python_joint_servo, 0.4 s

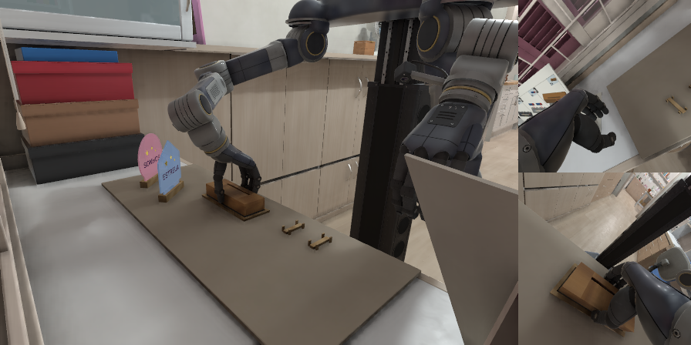R joints 10 70 -90 59 98 -106 -136, 420 -63 35, 1 2 -100, -99 -12 -1, 52, tips 15 11 124, 21 78 125, 4 78 125, -12 78 122, -27 77 109. L joints 63 18 -26 130 27 -110 -12, 361 339 153, 0 -1 -100, -100 -10 0, 38, tips 15 -20 124, 21 -73 126, 4 -73 125, -12 -74 122, -28 -76 109. Torso joints 523. Base. Camera 770 542 328, -54 -78 -32, -82 57 2
right.servo_j([0.178, 1.220, -1.569, 1.029, 1.716, -1.849, -2.366])
right.gripper.move(0.052)
right.move_thumb(0.015, 0.011, 0.124)
right.move_index(0.021, 0.078, 0.125)
right.move_middle(0.004, 0.078, 0.125)
right.move_ring(-0.012, 0.078, 0.122)
right.move_little(-0.027, 0.077, 0.109)
left.servo_j([1.097, 0.312, -0.461, 2.273, 0.474, -1.922, -0.206])
left.gripper.move(0.038)
left.move_thumb(0.015, -0.020, 0.124)
left.move_index(0.021, -0.073, 0.126)
left.move_middle(0.004, -0.073, 0.125)
left.move_ring(-0.012, -0.074, 0.122)
left.move_little(-0.028, -0.076, 0.109)
torso.move(0.523)
base.move(0.000, 0.000, 0.000)

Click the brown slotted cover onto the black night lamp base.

right.servo_j([0.181, 1.219, -1.567, 1.036, 1.713, -1.851, -2.358])
right.gripper.move(0.061)
right.move_thumb(0.015, 0.006, 0.124)
right.move_index(0.021, 0.083, 0.125)
right.move_middle(0.004, 0.083, 0.125)
right.move_ring(-0.012, 0.082, 0.122)
right.move_little(-0.027, 0.082, 0.109)
left.servo_j([0.876, 0.378, -0.571, 2.336, 0.407, -1.974, 0.004])
left.gripper.move(0.025)
left.move_thumb(0.015, -0.026, 0.124)
left.move_index(0.021, -0.066, 0.126)
left.move_middle(0.004, -0.066, 0.125)
left.move_ring(-0.012, -0.067, 0.122)
left.move_little(-0.028, -0.068, 0.109)
